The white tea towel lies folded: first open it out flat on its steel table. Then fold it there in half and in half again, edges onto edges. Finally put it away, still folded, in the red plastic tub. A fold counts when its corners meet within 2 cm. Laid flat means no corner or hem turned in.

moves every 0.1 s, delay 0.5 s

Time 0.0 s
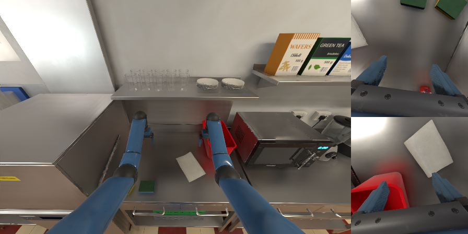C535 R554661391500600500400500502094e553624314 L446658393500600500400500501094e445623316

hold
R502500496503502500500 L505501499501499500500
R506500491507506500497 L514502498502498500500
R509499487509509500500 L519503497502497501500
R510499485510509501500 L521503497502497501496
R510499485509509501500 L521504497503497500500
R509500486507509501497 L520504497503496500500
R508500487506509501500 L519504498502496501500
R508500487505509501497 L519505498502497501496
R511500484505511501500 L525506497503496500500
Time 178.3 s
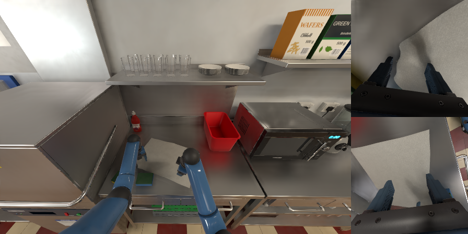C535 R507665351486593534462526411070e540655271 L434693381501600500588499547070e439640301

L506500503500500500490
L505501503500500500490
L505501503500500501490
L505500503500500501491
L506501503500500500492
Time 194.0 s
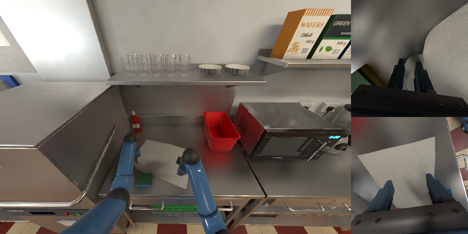C535 R507665351486593534462526411070e540655270 L423691376491599496589510544031e437641300

L500497500
L499486499
L499474499500499500506
L502475499502494501500
L505482500504489502514
L508488500505486503500
L509489501506485503516
L510491501506484503500
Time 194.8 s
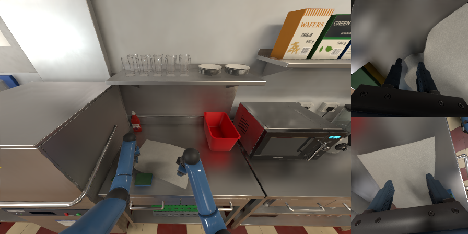C535 R507665351486593534462526411070e540655270 L423687376491599496589510544033e437641300

L510491500506484503508
L510491500506484503500
L510491501506484503508
L509490501507484503500
L509491501506486503500
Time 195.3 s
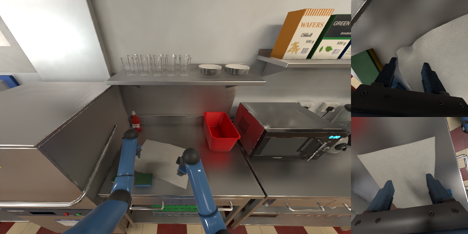C535 R507665351486593534462526411070e540655270 L426678377486599503576509564055e439642299

L506495500503492502500
hold
hold
L499500500500500500500
hold
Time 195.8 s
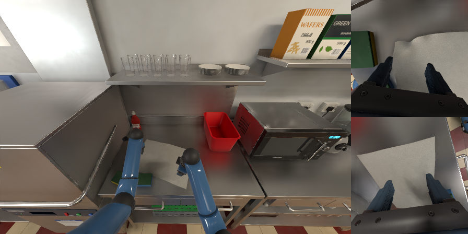C535 R507665351486593534462526411070e540655270 L432673377479597510552503585071e444643296

R500505500e499505501 L500505500e500505500
R500513500e499513501 L500513500e500513500
R500520500e500519500 L500520500e500520499
R500523500e500521499 L500523500e500522499
R500524500e500521499 L500524500e500522499
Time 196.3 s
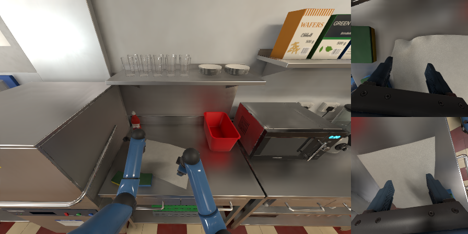C535 R507665351486593534462526411070e540655270 L433672377477597510548502588071e445644296

R500521499e500520500 L500521500e500521499
R500514499e499519503 L500514500e500519501
R500506499 L500505500
hold
hold
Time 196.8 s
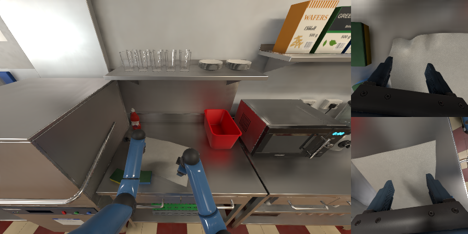C535 R507666351486593534462526411070e540654270 L433674377477597510548502588071e445643296

hold
R500500500
R499501501499500500500 L499500500500499499479
R495504505496499500500 L495500502500497495500
R490507508494498500500 L490499505500495492460
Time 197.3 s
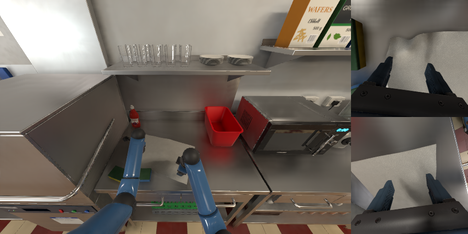C535 R507665351486593534462526411070e540655270 L433672377477597510548502588071e445644296

R487508510493498500500 L488499507499493491460
R487509510493498500500 L488499508499493490460
R488509509493497500500 L488499507500493490460
R489510508493497500500 L489500506500494491463
R493511505492498499500 L493505503498496493500
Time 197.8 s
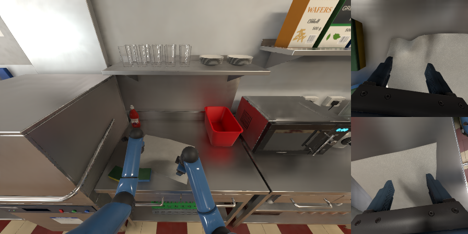C535 R505666353486594530463523410070e539655272 L431672378482598510545500589071e443643297

R497513503492500497500 L497511502497498497500
R499515501492500496500 L499515501496499499500
R501515500492500497500 L501515500496500499500
R506509500496501499500 L507509502497501500497
R512502500500502501500 L514502505499502500500
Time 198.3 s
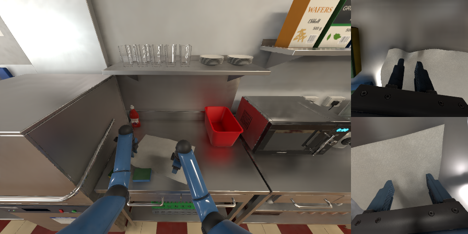C535 R499672358485598515467510406070e535650281 L425673382498600507533494594018e437639302

R515501500501502502500 L517501506500503500508
R516501501501502502500 L518502506
R515501501501503502500 L518502507500502500500
R515501501501503502500 L517501507500503500500
R515501501501502502500 L517502506
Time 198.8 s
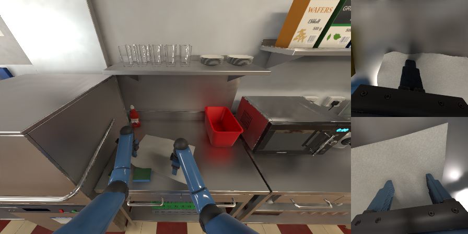C535 R500678358490599504467500406070e534647287 L427678383500600500533500594000e436636305

R514499500502502502500 L516500505500502500500
R509490499506501503500 L511490503
R503481499510500504500 L505479500501501500519
R497479494510500504500 L505477492505500501500
R495482488507500505500 L508482484510500502540
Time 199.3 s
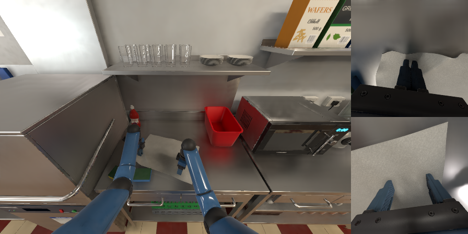C535 R508678359486599506462500407071e538649285 L436678386500600500537500593006e440634308

R494485485506500505500 L510486479512499503540
R494487484505500505500 L512487477513499504540
R493488483504499505500 L513488477514499505534
R493489485504499504500 L512490479513499504500
R496494491503500502500 L507494487507500502500
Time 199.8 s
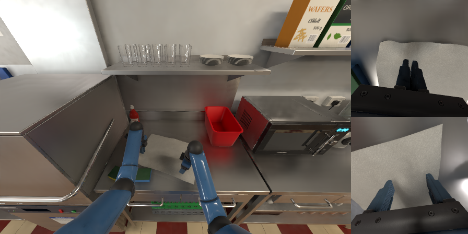C535 R510671356479596519461509408070e541652279 L440671385499600505539496592014e442634307

R499498497501500501500 L502498495502500501500
L500500500
hold
hold
R500500499
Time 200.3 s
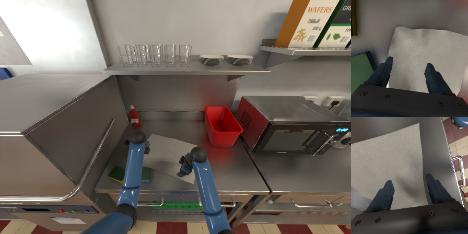C535 R507664349471592527461514409070e543656271 L447664374492595529538476589070e447648289

R499506499497499499500 L499506498496500501500
R497516500492499496500 L497517495489498503500
R496523501489498494497 L496524494487497504497
R496525501489498494500 L495525495491498504500
R498521501492499496500 L496522495493498502500
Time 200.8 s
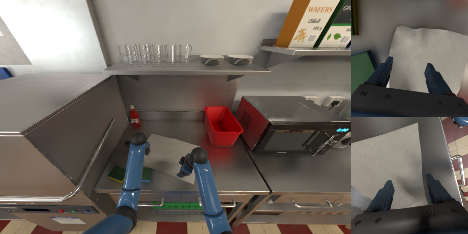C535 R507664348470592527461514409070e543656269 L447664373491595530538476589070e447649287

R499517500496500498500 L499517496494499501500
R500511499 L500510498496500500500
L500503500498500500500
R501501501500500500489 L500501502499500500490
R501501504 L501501504
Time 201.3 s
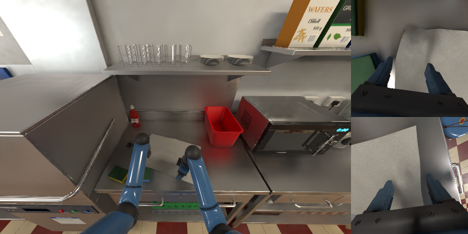C535 R505674348478597511464503407067e541654273 L445675370485598513536493593070e448648289

R502501506500500500490 L502501506500500500490
R502501507 L503501506500500500490
R503501506500500501490 L502501506500500500490
R503501506500500501490 L502501507500500500490
R502501506499500500490 L502501506500500501490
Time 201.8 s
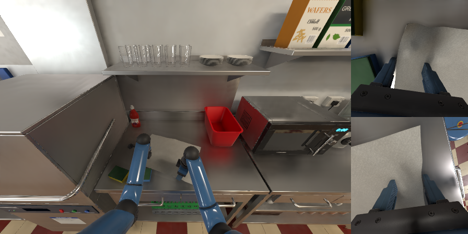C535 R505678349479597510464501407056e540654275 L445678371485599507536498593057e448647292

R502501505 L502501505
R502501504500500500490 L502501505500500500490
R502501505 L502501505
R502501505500500500492 L502501504500500500492
R502501505 L502501505
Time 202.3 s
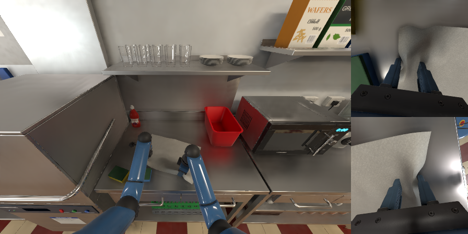C535 R506678353478597510464502407029e541653277 L446678374485599508536498593030e448645294

R502501505500500500495 L501501505500500500495
R502501505 L501501505
L501502504
R501501502
hold
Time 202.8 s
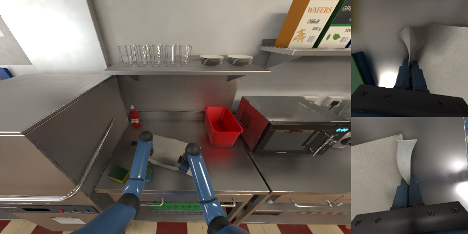C535 R507678355478597510464501407007e541652279 L447678377484598508536498593008e449644296

L500502501500500500490
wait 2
R504490510 L504490510
R507478520 L508478520
R509475526 L509475526
R511478527 L510478527
R511482527 L511481528
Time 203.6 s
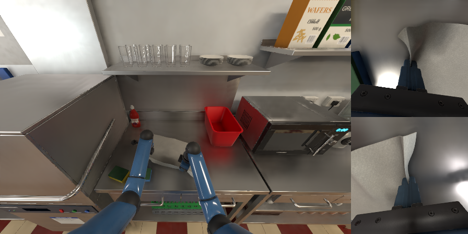C535 R508678357478597510464501407003e541652280 L448678378485599507536498593002e449643298

R511486529 L511485528
R512492531 L512491530
R512499532 L513499532
R513506532 L512506533502500500500
R512510529 L511510530504500500500
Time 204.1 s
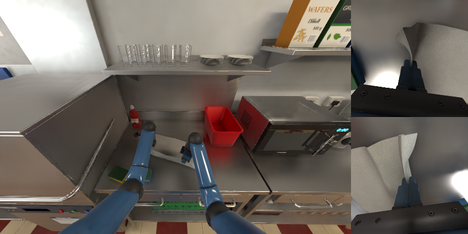C535 R512668366478597509464501407003e540646290 L452668388484599507536499593002e452633308

R507507517 L507507517504500499500
hold
hold
L499499499
hold
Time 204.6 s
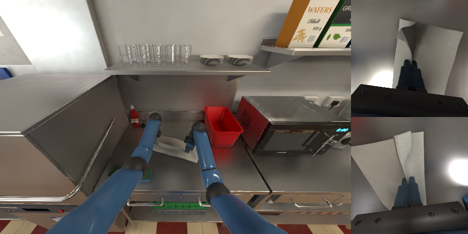C535 R519666384478597509464501407003e542635304 L458666405484598508535499594002e456613322

hold
hold
R500500500
hold
hold
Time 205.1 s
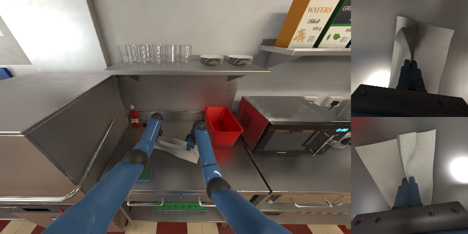C535 R520667388478597510464501407003e543633307 L460668410485598511535495593002e457608325

hold
hold
hold
hold
R500498500 L499499500
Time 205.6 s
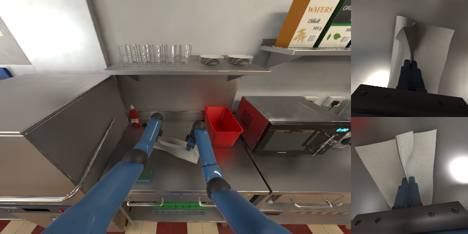C535 R520668388478597510464501407003e543633306 L460668410485598511535495593002e457607324

R497489500 L497497501501500500500
R494482501 L495495502503500500500
R494486505 L495497505504500500500
R496495509 L496501508505500500500
R499505513 L498504511508500500500
R501514515 L500507511509500499500
R502518514 L501509510509500499500
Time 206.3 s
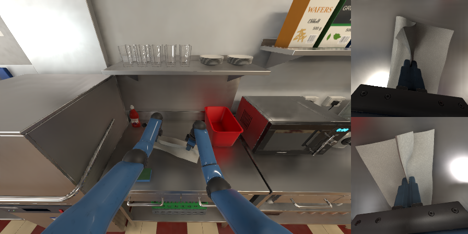C535 R520666388478597510464501407003e543632307 L459667410485598511535494593002e456608324

R502519510 L501509508509500499500
R501518506 L502510505
R501516503 L502508504502500500500
R501509501 L501504502
R501503500
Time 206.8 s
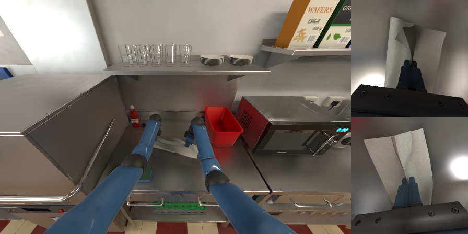C535 R518665394478597509464501407003e542627311 L458668415486596523535483592002e455613322

L500500500
hold
hold
hold
hold
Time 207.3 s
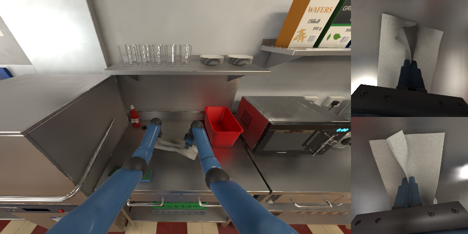C535 R519674397478597510464501407003e542625313 L459673418486594531535476590002e455615321

hold
hold
hold
hold
hold
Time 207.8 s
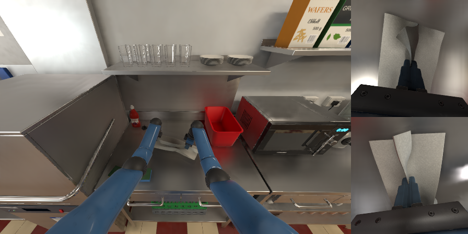C535 R519674397478597510464501407003e542625313 L459673418486594531535476590002e455615321

hold
hold
hold
hold
R497486494 L498492495497500500500
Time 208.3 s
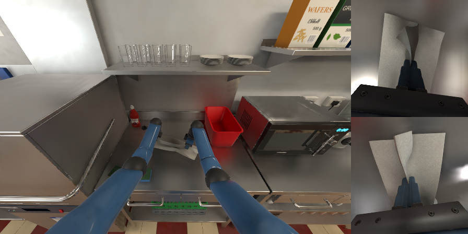C535 R519674397478597510464501407003e542625313 L459673418486594531535476590002e455615321

R495471489 L497485490493500501500
R494466487 L496482488491500501500
R494467486500500500500 L496482487491500501500
R492470483503500501500 L494485484491500501500
R491474480507500502500 L493487482492500500500
R490479477509500503500 L492490479493500500500
R489483474510500503500 L492492477494500501500
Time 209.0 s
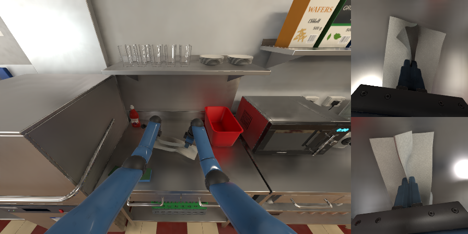C535 R518666394478597510464502407003e542627311 L458669415486596524535482592002e455614321

R489494471508499503500 L491497476496500501500
R490506469504499503500 L491501477
R490515472 L491506478499500500500
R492520475498500500500 L492509480
R494525478495500499500 L493510481
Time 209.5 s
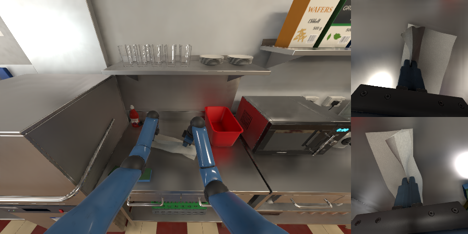C535 R513652384475595521463511408003e540635304 L454662405485598510536496593002e454614321

R494526481494500498500 L494510484
R497516488 L496507490
hold
hold
R500500500
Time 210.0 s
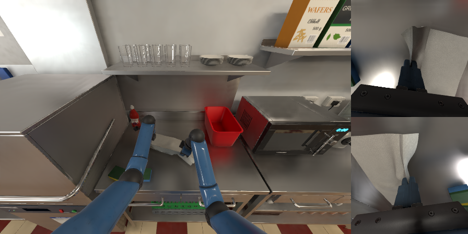C535 R508658369473593525464514408003e540646290 L450664394485599508536498593002e451627313

hold
hold
hold
hold
hold
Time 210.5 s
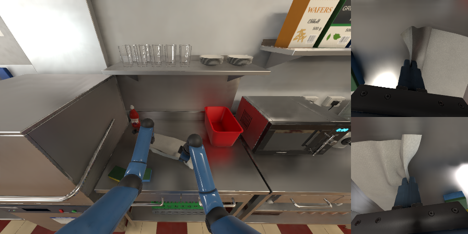C535 R507664364474594521464511407003e540649286 L448666390485599508536498593002e450631309

R498504493499500500500 L498502493
R496508486 L495505487501500500500
R494509484499500499500 L494506484502500500500
R494509484498500499500 L494506484502500500500
R495510485497500499500 L494508484502500500500
R496511487497500500500 L495508486502500500500
R498506493498500500500 L497505492
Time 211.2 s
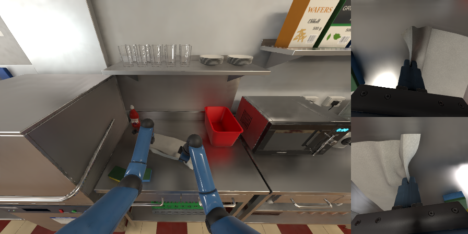C535 R506665363474595520464510407003e540649284 L448666389485599508536498593002e450632308

hold
R500500500 L500500499
hold
hold
hold
